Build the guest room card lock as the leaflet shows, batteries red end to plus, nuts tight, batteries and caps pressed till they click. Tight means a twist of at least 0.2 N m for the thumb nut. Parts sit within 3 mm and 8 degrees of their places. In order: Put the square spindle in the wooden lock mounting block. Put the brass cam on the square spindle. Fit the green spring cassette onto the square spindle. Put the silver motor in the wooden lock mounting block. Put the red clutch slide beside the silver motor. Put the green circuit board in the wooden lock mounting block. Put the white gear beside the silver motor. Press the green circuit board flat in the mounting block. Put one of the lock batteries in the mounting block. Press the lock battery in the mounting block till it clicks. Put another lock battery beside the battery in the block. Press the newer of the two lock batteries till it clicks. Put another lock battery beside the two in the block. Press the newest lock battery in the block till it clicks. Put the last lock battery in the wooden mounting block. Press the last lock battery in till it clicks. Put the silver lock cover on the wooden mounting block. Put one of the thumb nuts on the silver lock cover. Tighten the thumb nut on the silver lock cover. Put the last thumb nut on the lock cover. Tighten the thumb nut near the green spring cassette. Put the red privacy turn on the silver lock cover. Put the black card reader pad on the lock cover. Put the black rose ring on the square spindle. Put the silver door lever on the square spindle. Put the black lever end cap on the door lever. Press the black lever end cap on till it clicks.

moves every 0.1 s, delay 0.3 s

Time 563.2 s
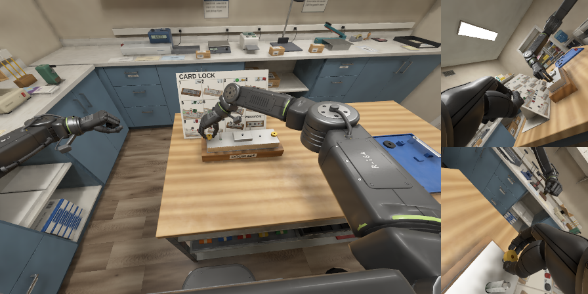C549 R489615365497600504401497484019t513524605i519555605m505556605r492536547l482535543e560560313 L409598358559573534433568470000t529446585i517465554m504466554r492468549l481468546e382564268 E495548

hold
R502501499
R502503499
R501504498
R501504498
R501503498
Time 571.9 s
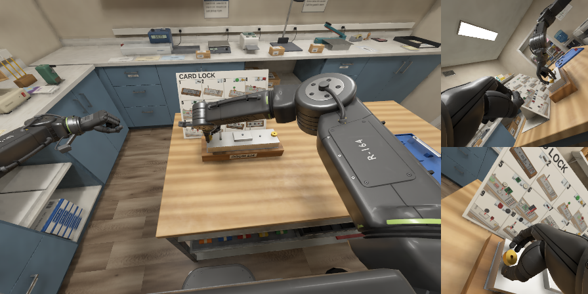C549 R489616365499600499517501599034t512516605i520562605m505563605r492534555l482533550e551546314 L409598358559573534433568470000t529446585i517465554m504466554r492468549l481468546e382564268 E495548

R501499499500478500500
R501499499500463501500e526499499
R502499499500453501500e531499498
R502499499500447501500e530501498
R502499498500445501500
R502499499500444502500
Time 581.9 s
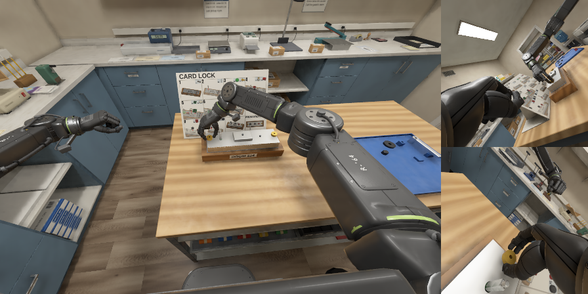C549 R489616365500600498402499481024t513520604i520556606m505558605r491534556l482533550e554563314 L409598358559573534433568470000t529446585i517465554m504466554r492468549l481468546e382564268 E495548

R502500498501513500500t501509498i499493498m500497498r500500499l500500499
R502500498500524500500t501514497i499492498m500496498r500500497l500500498
R502499498500534500500t501514497i498492498m500495498l501500498
R501499498500540500500t502514496i498491497m499494498l501500498e527480498
R501499498500544500500r500500498l501500498e521471499
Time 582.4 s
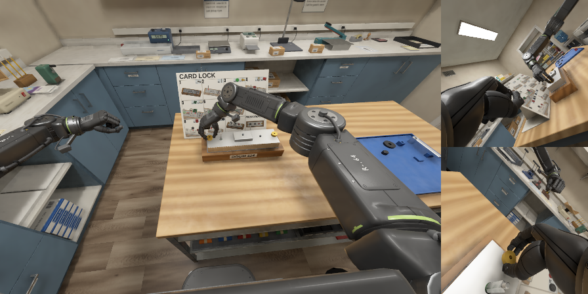C549 R489616365500600499401500486021t513521604i521553606m505555605r491534555l482533550e557563313 L409598358559573534433568470000t529446585i517465554m504466554r492468549l481468546e382564268 E495548

R501499498500545501500t504513497r500500498e511462499
R501499499500546501500r500500498l500500498e500458499
R501499499500546501500e488456499
R501499498500546500500r500500498l500500498
R501499498500545500500
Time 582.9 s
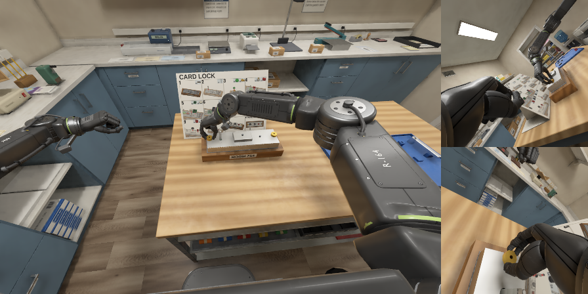C549 R488616365501600499408501538019t511522604i521553606m505554605r492534552l483533547e567555313 L409598358559573534433568470000t529446585i517465554m504466554r492468549l481468546e382565268 E495548

R501499498500546500500
R501499499500546500500t503513496r500501498l500501499
R501499499501547500500e480512504
R501499499501547500500e479519504
R501499499500547500500
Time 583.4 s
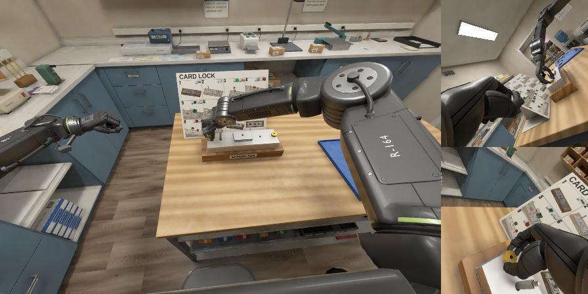C549 R489616365500600498448501586018t512523604i521553606m505554605r492533549l482533544e561540312 L409598358559573534433568470000t529446585i517465554m504466554r492468549l481468546e382565268 E495548

R501499498500542500500
R501499498500534499500
R501499498500523499500e478501499
Re485498499
hold
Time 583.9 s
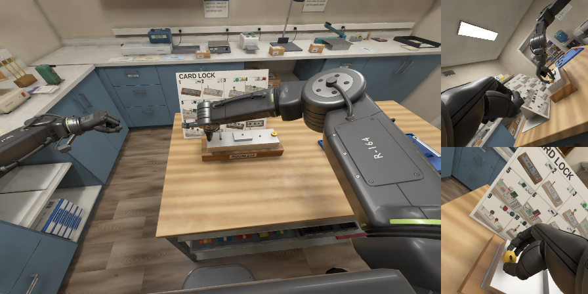C549 R489616366499600499509501600019t512522604i521553606m505553605r492534548l482534544e552544313 L409598358559573534433568470000t529446585i517465554m504466554r492468549l481468546e382564268 E495548

hold
R501499498
hold
Rt503510498i498493498m501497499r500501500l500501499
Rt501503499i499498499m500499499l500501500
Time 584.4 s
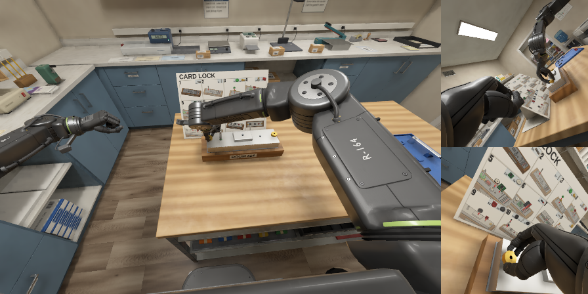C549 R489616365499600500529500596018t512522604i521553606m505553605r492534548l482534544e547544313 L409598358559573534433568470000t529446585i517465554m504466554r492468549l481468546e382564268 E495548

Rt500499500i500501500m500501500r500499500l500500501
Rt500499500i500501500r500499500l500499501
Rt500498500i500501500m500501500l500499500
Rt500497500i500502500m500502500
Rt500494500i500507500m500506500r500500501l500500501
Rt501496500i500508499m500507500r500499502l501499502
Ri499506499r500501504l501499504
Ri499502500r500500504
Rr500499503l500500503
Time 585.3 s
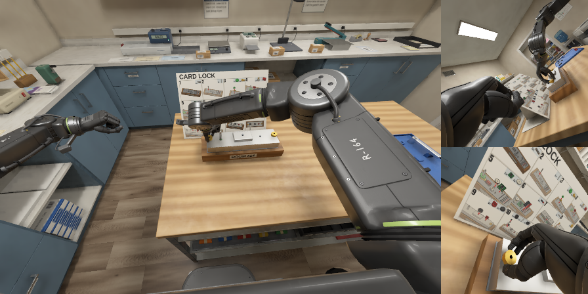C549 R489616365500600499529501596027t512518604i521557606m505558605r492534548l482534544e547544313 L409598358559573534433568470000t529446585i517465554m504466554r492468549l481468546e382564268 E495548

Rr500499502l500500502
R501500498500498500500r500500502
R501500498500489500500r500501502l500500501
R501500498500477501500l500500501
R501500499500461501500m501500500e534508501
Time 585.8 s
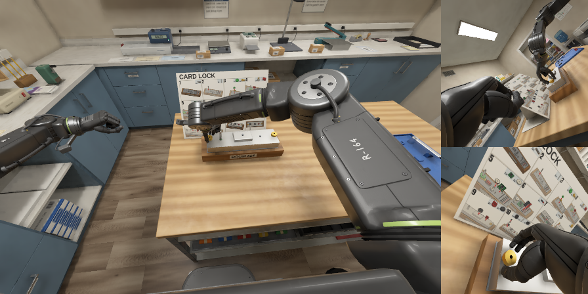C549 R489616365500600499529501596035t513516604i520563606m505563605r492533553l482533549e547544313 L409598358559573534433568470000t529446585i517465554m504466554r492468549l481468546e382564268 E495548

R501499499500450501500
R502499499500443501500
R502499499500440501500
R501499499500440501500
R501499500500440502500
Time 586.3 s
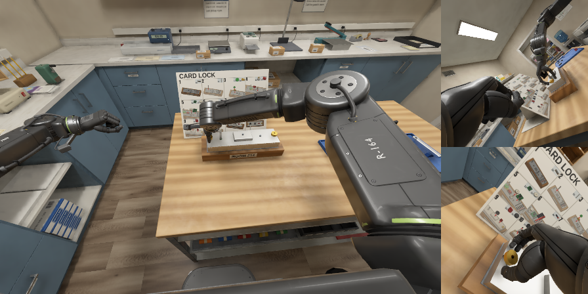C549 R488616365500600499486501599035t513516604i520563606m506563605r492534555l482533550e556544313 L409597358559573534433568470000t529446585i517465554m504466554r492468549l481468546e382564268 E495548

R501498501501441502500
R502498502501440503500
R502498501500439503500e485541502
R501499500499439503500e468535502
R500499498500448503500e460523503
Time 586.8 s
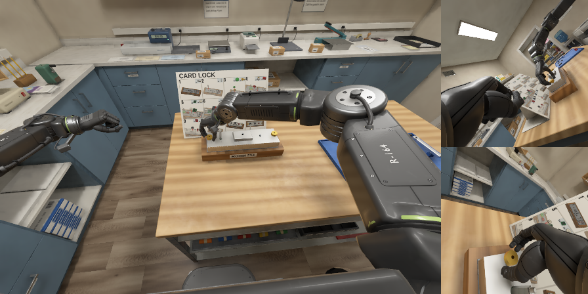C549 R488616365502600498417503556035t513516604i520563606m506563605r492534555l482533550e567550313 L409597358559573534433568470000t529446585i517465554m504466554r492468549l481468546e382564268 E495548

R499499497500460503500e461512502
R500498497500476502500
hold
R501499498501496500500
R502499499
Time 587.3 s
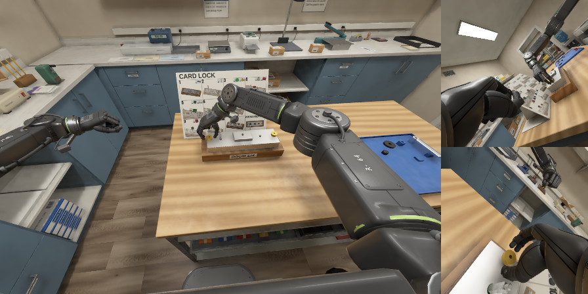C549 R488616365500600498401500487035t513516604i520563606m506563605r492534555l482533550e558563313 L409598358559573534433568470000t529446585i517465554m504466554r492468549l481468546e382564268 E495548

hold
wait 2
Rt500502500i500497500m500498500
R501499498t500504500i500494500m500495500
Rt500504500
Rt500504500i500494500m500495500
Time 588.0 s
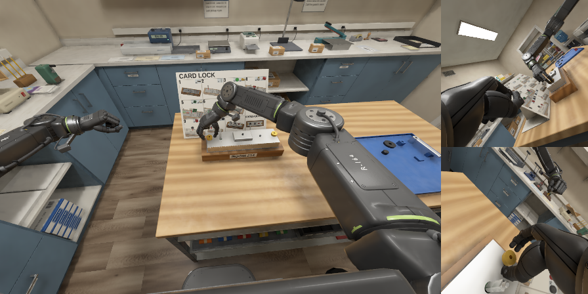C549 R488616365500600499402500481035t513516604i520563606m506563605r492534555l482533550e554563314 L409597358559573534433568470000t529446585i517465554m504466554r492468549l481468546e382564268 E495548

Rt500503500i500494500m500495500
Rt500503500i500494500m500495500
Rt500499500i500498500m500495500
Rm500495500
Rt500503500i500496499m500499500
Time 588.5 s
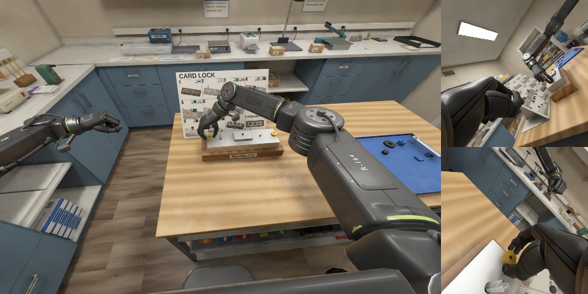C549 R488616365500600499402500481023t513520604i520555606m506556605r492534555l482533550e555563314 L409597358559573534433568470000t529446585i517465554m504466554r492468549l481468546e382564268 E495548

Rt500509498i499493498m499497498r500500499l500500499
R502500499500501500500t501511498i499493498m499496498r500500497l501500498
R502499498500508500500
R502499498500517500500t501510498i499492498m500495498l501500498
R502499498500528500500t501511498r500500498l500500498
R502500498500537500500t502512497i499491497r500500498l500500498
R502500498500542500500t502514497i498491497m500494498r500500498l500500498e526477498
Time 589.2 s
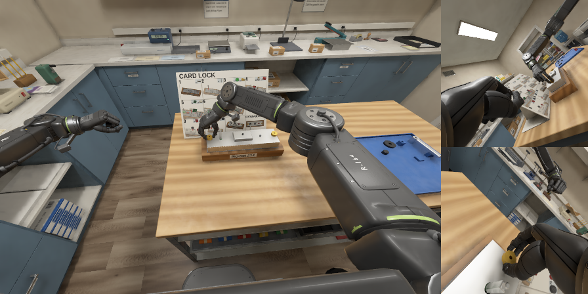C549 R488616365500600499401500483019t513521604i520553606m505553605r492534553l483533548e555563314 L409597358559573534433568470000t529446585i517465554m504466554r492468549l481468546e382564268 E495548

R502499498500545501500m500493497r500500498l500500498
R502499498500545501500r500500498
R501499498500546501500l500501498
R502499498500546500500
R502499497500546500500t503513496r499501499
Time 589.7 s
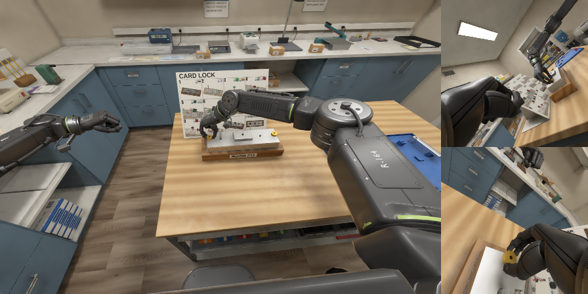C549 R488616365501600499405501531019t512521604i520552606m505553605r492534550l482533545e566556313 L409597358559573534433568470000t529446585i517465554m504466554r492468549l481468546e382564268 E495548

R502499497500546500500
R501499497500546500500
R501499498501546500500e477500503
R501499498501546499500t504512497i498490497r500501499l500501499e479514504
R501499497501546499500e476518505
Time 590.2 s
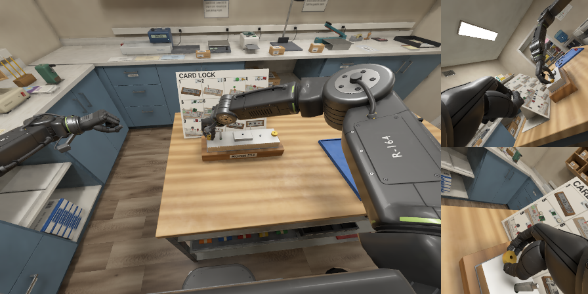C549 R489615365500600498442501581019t511522604i520553606m506554605r492534548l482534543e562540312 L409597357559573534433568470000t529446585i517465554m504466554r492468549l481468546e382564267 E495548

R501499497500546499500e471516503
R500499497500539499500e470509501
R500500497500530499500e472503499
R500499497501518500500e480500499
hold
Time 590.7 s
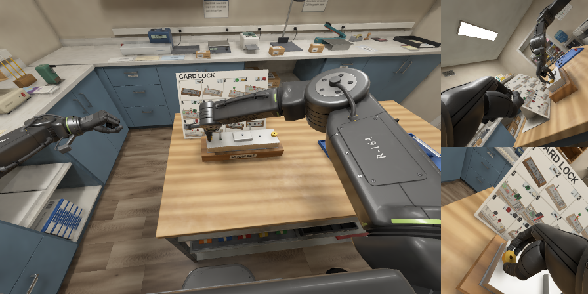C549 R489616365499600499502501600019t513522604i520553606m506553605r491535547l482535543e554544313 L409598357559573534433568470000t529446585i517465554m504466554r492468549l481468546e382564268 E495548

R500499497500503500500
hold
hold
hold
Rt502507499i499494499m500496499
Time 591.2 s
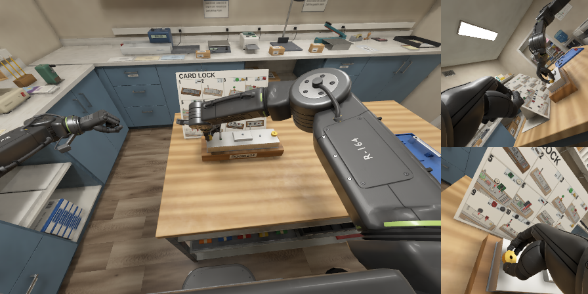C549 R489616365499600500529501596019t513522604i520553606m506553605r492535547l482535543e547543313 L409597357559573534433568470000t529446585i517465554m504466554r492468549l481468546e382564267 E495548

Rt500501500i500499500m500499500
Rt500499500i500501500m500501500
Rt500498500i500501500m500501500
Rt500498499i499502499m500502499
Rt500497499i499502499m500502499
Rt500494500i500509499m500507499r500499502l500499502
Rt500496501i500509499m500507500r500499505l500498504
Rt500498501i500505500
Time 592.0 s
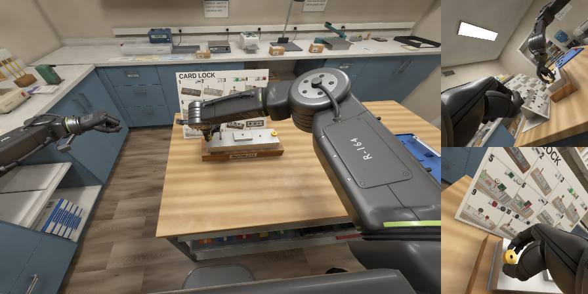C549 R488616365499600499529501596024t512520604i520556606m506557605r492535547l482535543e547543313 L409597358559573534433568470000t529446585i517465554m504466554r492468549l481468546e382564268 E495548

Rm500501500
Ri500498500r500500502l500500501
R501500499l501500501
R501500499500495500500r500500502l501500501
R501499499500484500500l500500501
R502499498500470500500r500500502l500500501
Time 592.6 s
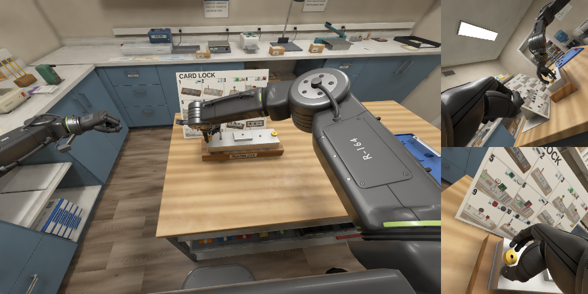C549 R488616365499600499529501596035t512516605i520564605m506563605r492534552l482533547e547543313 L409597358559573534433568470000t529446585i517465554m504466554r492468549l481468546e382564268 E495548

R502499499500456501500l500500501e538507501
R502499498500447501500l500500501e542509500
R503499499500441501500l500500502e541510498
R503499499500440501500e533509497
R502499500500440502500e526514497
